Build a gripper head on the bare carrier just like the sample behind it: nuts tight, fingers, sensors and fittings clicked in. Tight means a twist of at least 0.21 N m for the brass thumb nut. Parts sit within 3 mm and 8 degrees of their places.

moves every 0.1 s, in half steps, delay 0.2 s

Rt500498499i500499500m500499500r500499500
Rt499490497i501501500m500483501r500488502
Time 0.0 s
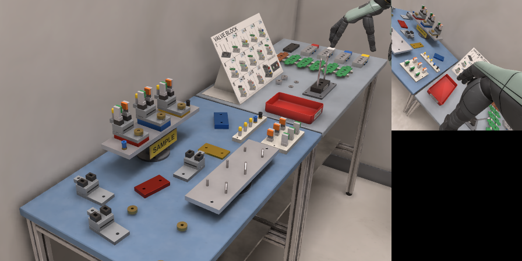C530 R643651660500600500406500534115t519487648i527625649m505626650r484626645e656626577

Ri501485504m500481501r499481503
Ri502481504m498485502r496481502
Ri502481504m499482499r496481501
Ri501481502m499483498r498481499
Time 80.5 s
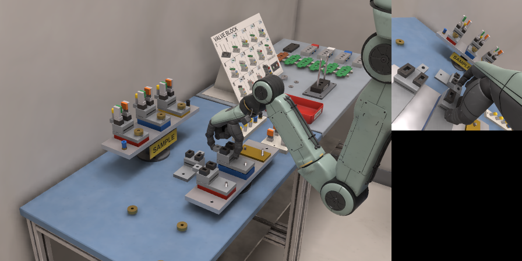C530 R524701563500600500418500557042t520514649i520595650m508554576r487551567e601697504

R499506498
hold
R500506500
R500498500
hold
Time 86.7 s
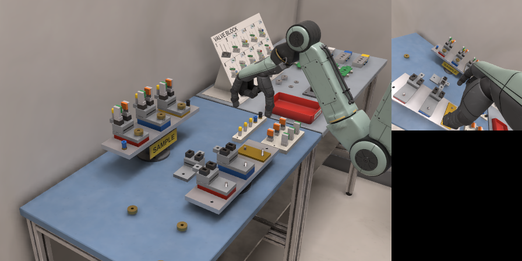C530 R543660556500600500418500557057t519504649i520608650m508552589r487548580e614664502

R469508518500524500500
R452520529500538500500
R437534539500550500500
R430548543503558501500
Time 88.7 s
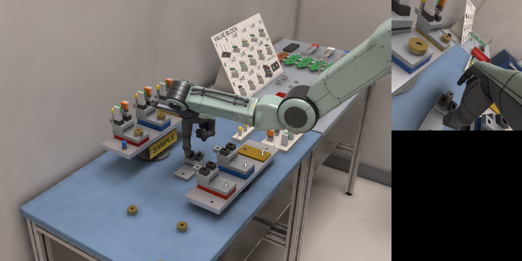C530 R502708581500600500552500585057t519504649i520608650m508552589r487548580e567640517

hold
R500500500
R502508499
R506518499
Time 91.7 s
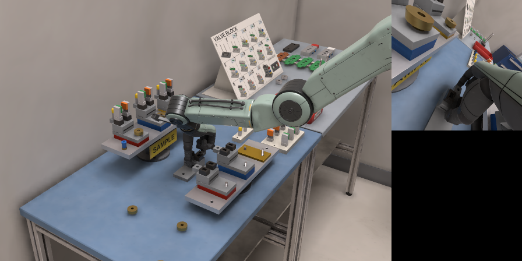C530 R503719582500600500554500584041t519513649i520595650m508553580r487549572e565638518

R500478500500496500500m500501498r500501498
R500458500500490500500i503474495r500501498
R500440500500482500500
R504432500500476500500
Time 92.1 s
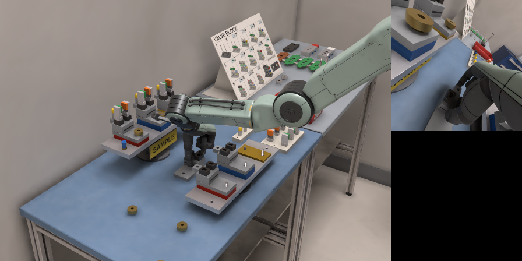C530 R503717582500600500553500585042t519513649i520595650m508553577r487550569e566639518

R507428501500470500500
R507424501500468500500
R509422500500466500500
R513418502498464501500
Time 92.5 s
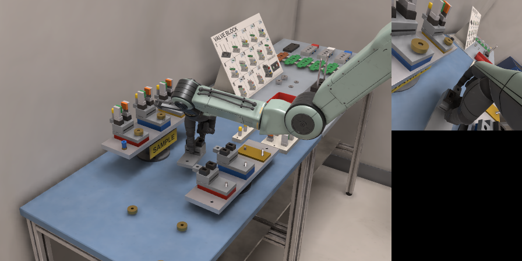C530 R504703582500600501537499593042t520513649i520595650m508554576r487551567e574646514

R520412503498462501500
R527406504500458500500
R539406505499454498500
R553406506499452498500
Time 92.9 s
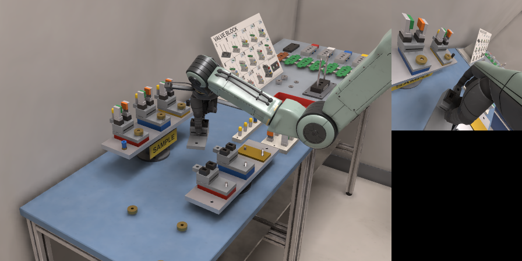C530 R507685582500600500511500599042t520513649i520595650m508554576r487551567e582651513

R572422508498450501500
R596454511498448501500
R604500514497444499500
R592552513499444498500
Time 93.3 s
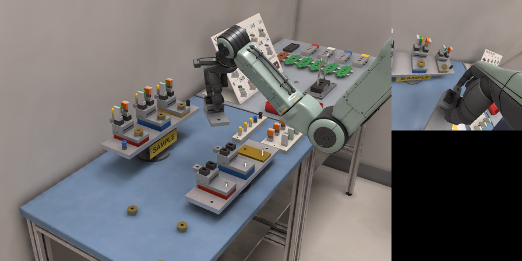C530 R518666583500600501474499597042t520513649i520595650m508554576r487551567e591655514

R568588510499448498500
R540598504497452499500
R521590501498458501500
R512574501500466500500
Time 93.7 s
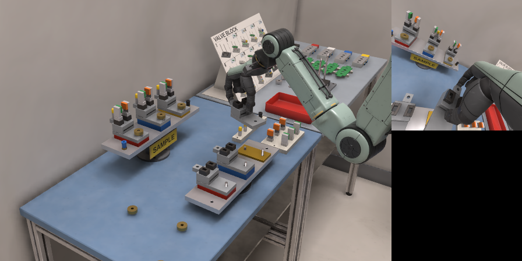C530 R538675586500600501437500578042t519513649i520595650m508554576r487551567e609662510

R507558501500476500500
R503540501500488500500
R499526498500494500500
R499510498
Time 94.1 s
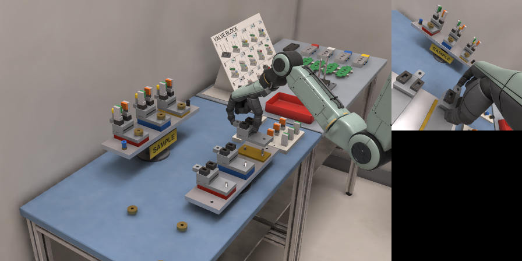C530 R541692586500600500419500558042t520513649i520595650m508554576r487551567e616663507

hold
hold
hold
hold
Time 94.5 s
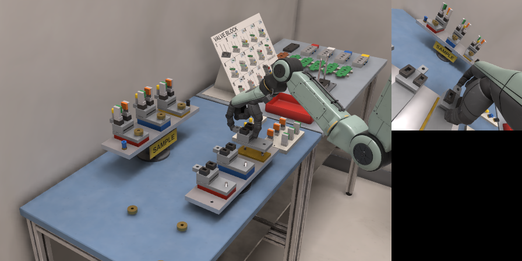C530 R541696586500600500417500556042t520513649i520595650m508554576r487551567e616664506

R498498501
R496500502
R496502500
R497506499
R500508500
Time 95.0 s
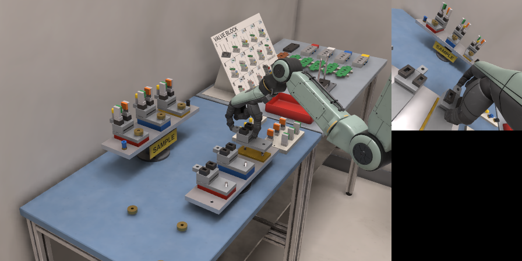C530 R540696587500600500417500556042t520513649i520595650m508554576r487551567e616663506

R500508500
R500508500
R502508499
R502508499
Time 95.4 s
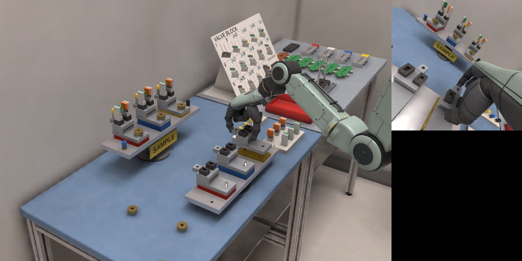C530 R540699587500600500417500556042t520513649i520595650m508554576r487551567e616664506

R500508500
R500508500
R500510500
R500510500
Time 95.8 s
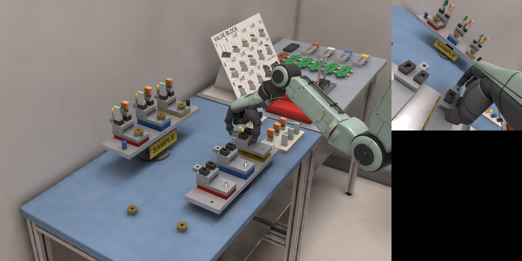C530 R540701587500600500417500556042t520513649i520595650m508554576r487551567e616664505

R500508500
R500506500
R501506497
R501504497
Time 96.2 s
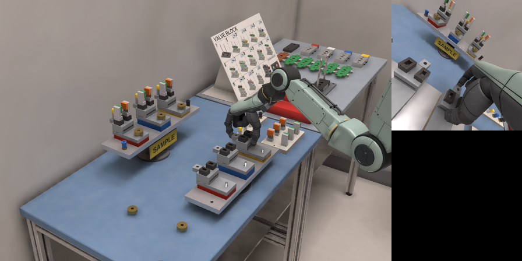C530 R540704587500600500417500556042t520513649i520595650m508554576r487551567e617664505

hold
R500504500
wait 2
Rt501515499i501485499
Rt500501500i500499500
Rt500499500i500501500
R502502499
Rt500499500i501500500
R500496500i501500500
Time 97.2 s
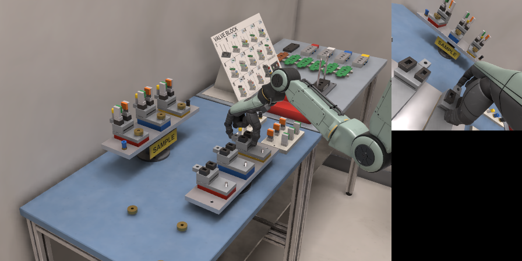C530 R540704587500600500417500556044t519511649i520596650m508554576r487551567e617664505

R500480500t500496500i500504500
R498462496t500494500i499509500m500499506r500498505
R490452480500496500500t500496500m500500507r500497508
R478454457500492500500t500499500i499504500m500500507r500498510
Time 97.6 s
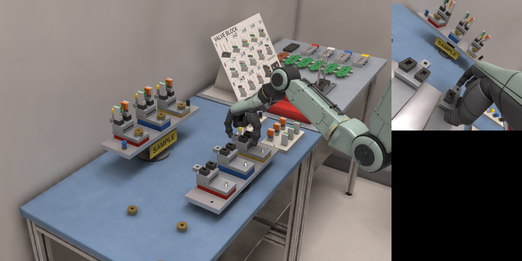C530 R540702587500600500417500556047t519510649i520598650m508554576r487551567e617664505

R461470425500486500500t500501500m500500507
R447488399497482499500i500499500m500499506r500500504
R441498386497480499500r500500502
R440502385498480501500m500500502r500500502
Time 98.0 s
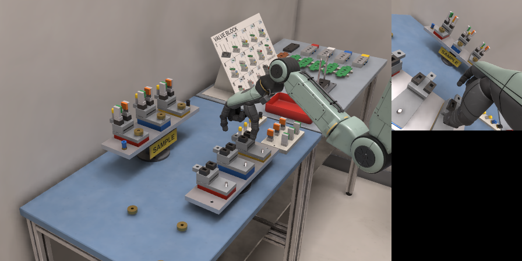C530 R535693577500600501414500551054t519507649i519606650m508553584r487548577e616664503

R440506385498480501500m500500501
R440508385498478501500
R440508385498478501500
R440510385498478501500
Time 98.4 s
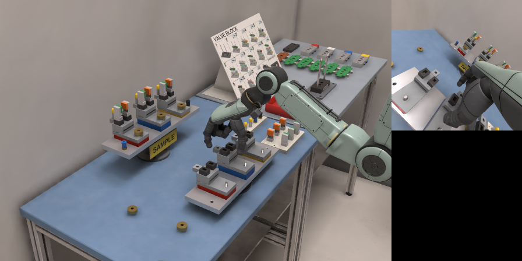C530 R522694552501600500407500538053t519507649i519605650m508552589r487548580e617665497

R438514386498480501500
R439516387498480501500
R441516386498478501500
R441518386499478503500
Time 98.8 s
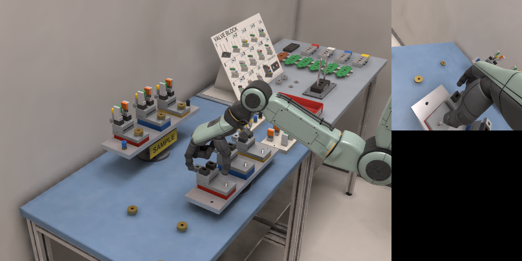C530 R509696527501600501403501522053t519507649i519605650m508552589r487548580e615665494

R439522387497478504500
R439524387496480502500
R442528388498480501500
R442532393498480501500
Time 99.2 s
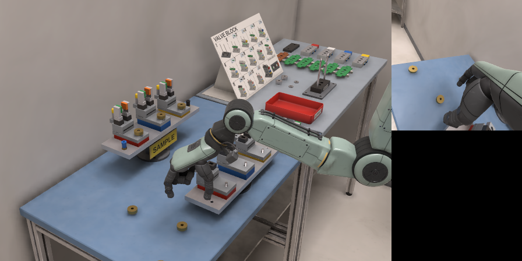C530 R496700502500600501400500506053t519507649i519605650m508552589r487549580e609664492

R447536402498480501500
R455538413497482504500
R465542433497486504500
R475542452498490501500
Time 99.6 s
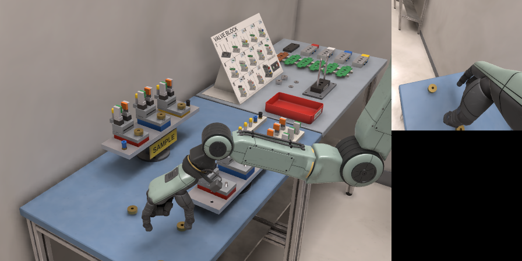C530 R484707479501600501400501491052t519507649i519605650m508552589r487549580e598661488

R483538473498492501500
R492532489499494503500
R496518497
hold
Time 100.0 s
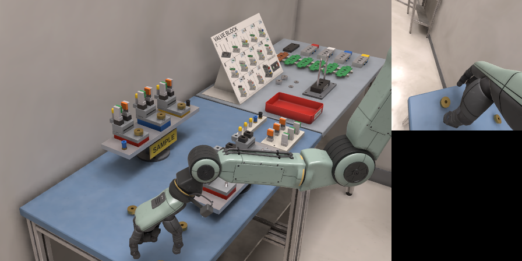C530 R478716467501600500402501483052t519507649i519605650m508552589r487549580e592659485

hold
R504504500t500501500i500499500
R508506498t500504500i500495500
R511510499t500508500i500492500
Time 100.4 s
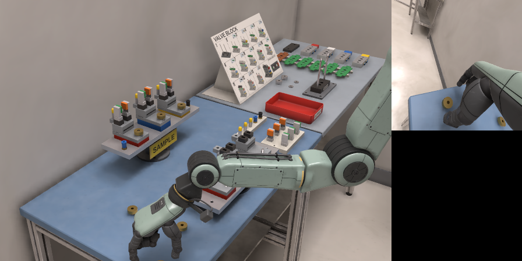C530 R478718467500600500402500481052t519507649i519605650m508552589r487549580e592659485

R511512499t500511500i500490500
R509516500t500511500i500489500
R504518500t500510500i500495500
R502516499t500503500i500495500
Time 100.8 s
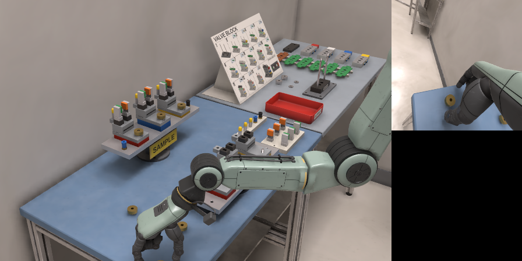C530 R480720466500600500402500481042t519514649i519597650m508552589r487549580e594660485

R500514500t500502500i500496500
R500510500i500497500
R500506500t501510498i501490498m500500498r500500498
Rt500502500i500499500m500500501r500499500
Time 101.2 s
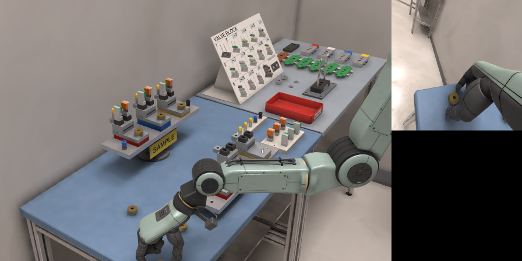C530 R480723466500600500402500481030t519522649i519590650m508552589r487549580e595660485

Rt501506499i501493499m500501500r500500499
Rt500497501i500504501m500500502r500500501
hold
Rt499499501i499501501
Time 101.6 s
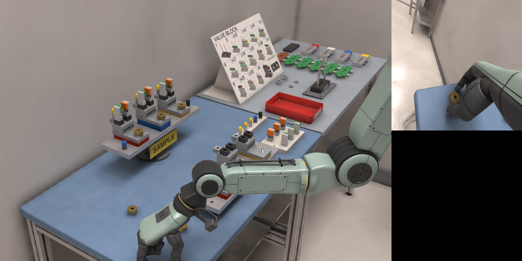C530 R480724466500600500402500481022t520527648i520584649m508552589r487548579e595660485

Rt500504500i500495500
Rt500508500i501491500
Rt500506500i501494500
Rt500505500i501495500
Rt500505500i500495500
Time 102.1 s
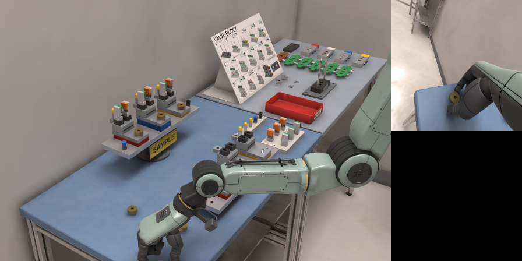C530 R480724466500600500402500481017t520530649i521581650m508552590r487548580e595660485

Rt500505500
Rt500502499i500497499
Rt500507498i501492498m500500497r500500498
Rt501513496i502487496m500499496r500500496
Rt501515496i502485496
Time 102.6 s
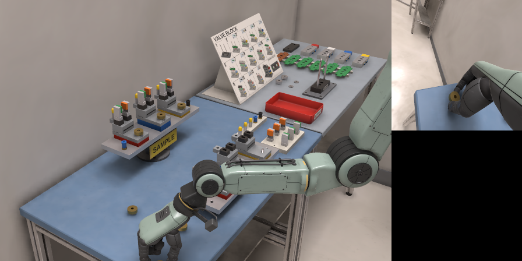C530 R480724466500600500402500481012t520534649i521578651m508552590r487548580e595660485

Rt501516496i502485496m500500496r500500496
Rt501515496m500500496r500500497
Rm500500496r500500497
Rm500500496r500501497
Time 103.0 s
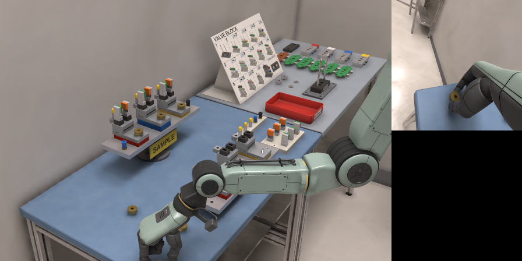C530 R480724466500600500402500481010t519535648i521576650m508551586r487548575e595660485

hold
Rm500500496r500501497
R501500502
R501486502499498498500m500501497r500501497
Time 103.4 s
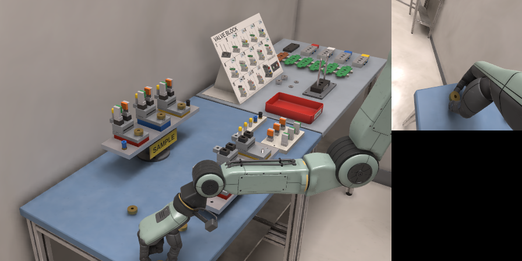C530 R480724466500600500402500481010t519535648i521576650m508552581r487549572e595660485

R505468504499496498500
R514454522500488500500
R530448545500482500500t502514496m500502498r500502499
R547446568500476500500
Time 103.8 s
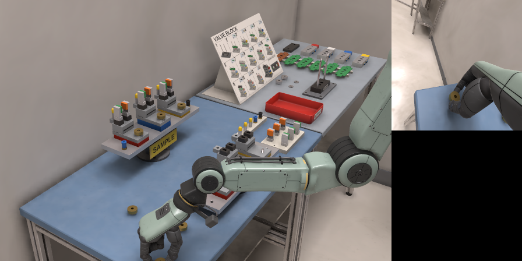C530 R481721467500600500402500480010t519535648i521577650m508553577r487550568e595660485

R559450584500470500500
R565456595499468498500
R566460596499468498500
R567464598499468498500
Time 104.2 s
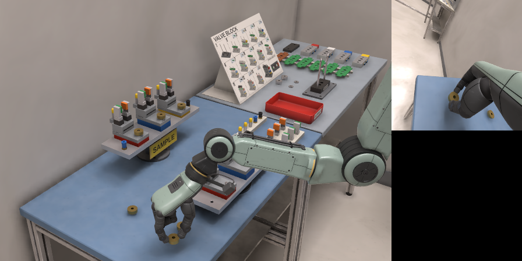C530 R490710480499600500407499463011t519535648i521576650m508555575r487552567e602662490

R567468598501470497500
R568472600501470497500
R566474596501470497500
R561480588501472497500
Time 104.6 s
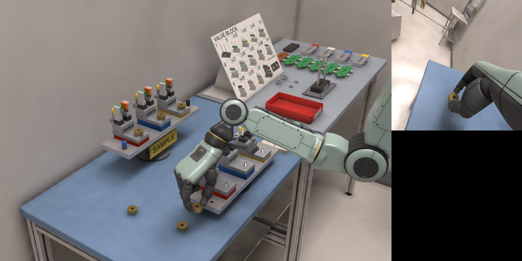C530 R505702501499600499418499442011t519535648i521576650m508555575r487552567e607663496

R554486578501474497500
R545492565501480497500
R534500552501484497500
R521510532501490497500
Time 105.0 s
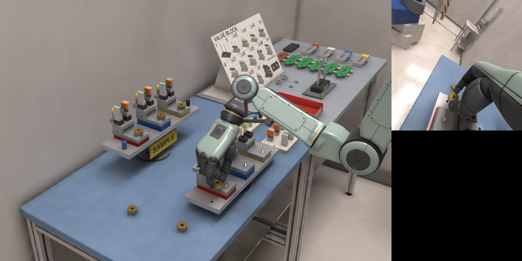C530 R519697520499600499432499426011t519535648i521576650m508555575r487552567e607662502

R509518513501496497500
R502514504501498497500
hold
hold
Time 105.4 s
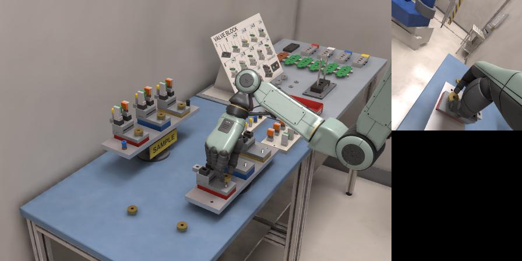C530 R524699528499600499438499421011t519535648i521576650m508555575r487552567e606662505

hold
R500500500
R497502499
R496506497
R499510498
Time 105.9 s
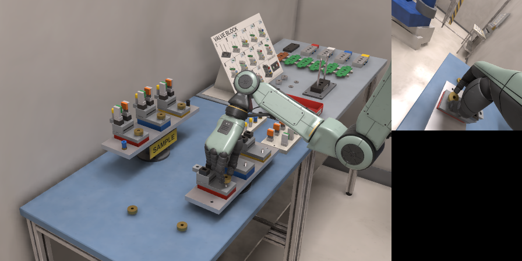C530 R524700528500600500439500421011t519535648i521576650m508555575r487552567e606662505

R500500500
hold
hold
hold
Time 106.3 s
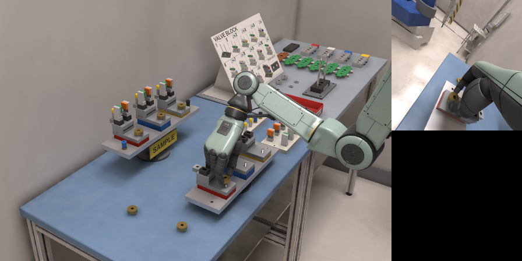C530 R523700528500600500439500421011t519535648i521576650m508555575r487552567e605662505

hold
hold
hold
R501498497
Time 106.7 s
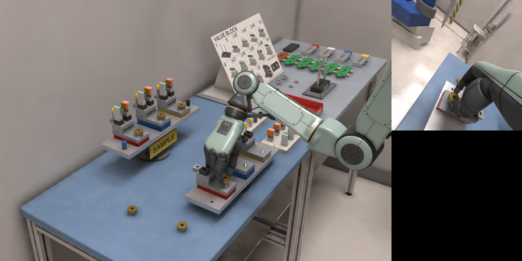C530 R523700528500600500439500421011t519535648i521576650m508555575r487552567e605662506

hold
R500498500
hold
hold
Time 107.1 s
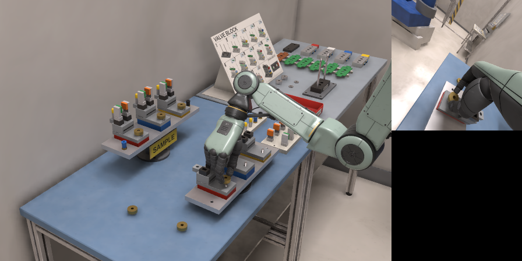C530 R524700527500600500439500421011t519535648i521576650m508555575r487552567e606662505

hold
R500500500
R500502500
R500506500
R500508500
R502512499
R500498500
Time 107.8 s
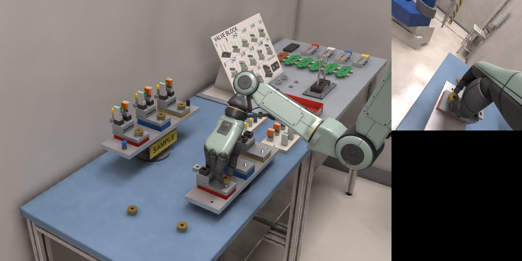C530 R523700527500600500439500421011t519535648i521576650m508555575r487552567e606662505

hold
R500500500
hold
hold
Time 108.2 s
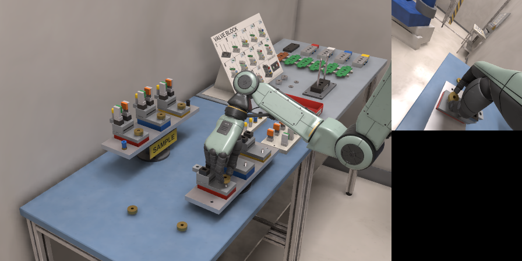C530 R523700528500600500439500421011t519535648i521576650m508555575r487552567e605662505

hold
hold
R500498500
hold
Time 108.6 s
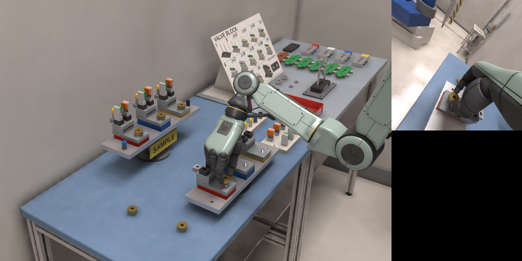C530 R523700527500600500439500421011t519535648i521576650m508555575r487552567e606662505

hold
hold
Rt502514497i503484495
R499502498
R499504498
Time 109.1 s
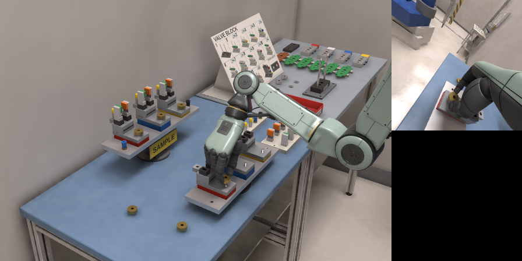C530 R524700527500600500439500421011t519535648i521576650m508555575r487552567e606662505

R502508499
R502512499
R500498500
R500498500
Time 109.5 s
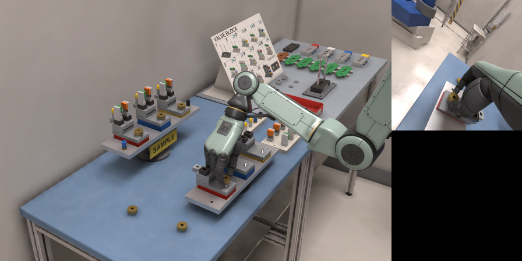C530 R523700527500600500439500421012t519535649i521576650m508555575r487552567e606662505

hold
hold
hold
hold
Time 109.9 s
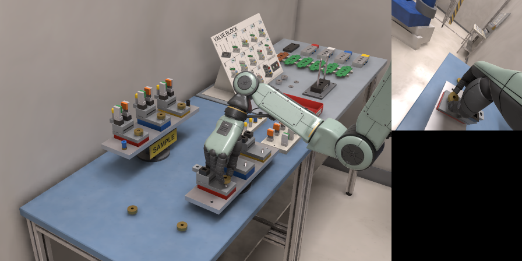C530 R523700527500600500439500421012t520534649i521575650m508555575r487552567e606662505

R500498500
R500496500
hold
hold
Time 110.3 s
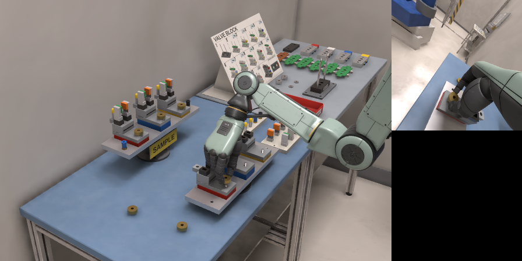C530 R523700527500600500439500421012t520534649i521575650m508555575r487552567e606662505

hold
R500500500
R500502500503502501500i501486496
R500506500
R500508500500500500500
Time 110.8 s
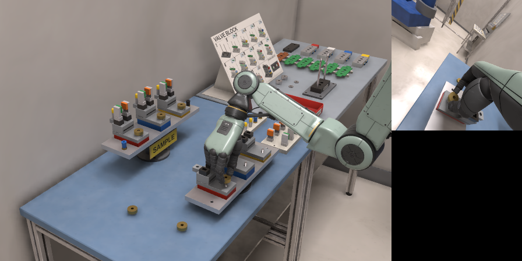C530 R523700527500600500439500421012t520534649i521575650m508555575r487552567e606662505

R500510500
R500498500
hold
hold
